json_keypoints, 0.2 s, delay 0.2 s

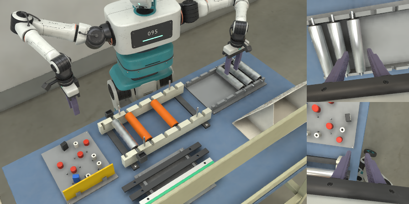R 250 -430 159, 0 0 -100, -99 -16 0, 39. L 273 383 86, 0 -1 -100, 16 -99 1, 52. Base. Camera 1284 -492 1248, -62 27 -74, 42 91 -2
{"right": {"points": [249.9, -430.1, 279.2, 279.2, -425.3, 159.3, 221.1, -434.7, 159.2]}, "left": {"points": [273.2, 384.5, 206.3, 279.0, 348.0, 86.6, 267.3, 419.0, 86.0]}, "base": [0.0, 0.0, 0.000]}

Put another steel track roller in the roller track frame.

{"right": {"points": [249.7, -429.8, 278.8, 279.0, -425.1, 158.9, 220.9, -434.5, 158.8]}, "left": {"points": [274.7, 384.9, 186.8, 280.4, 349.2, 66.8, 268.6, 420.1, 66.7]}, "base": [-0.2, 0.1, 0.000]}
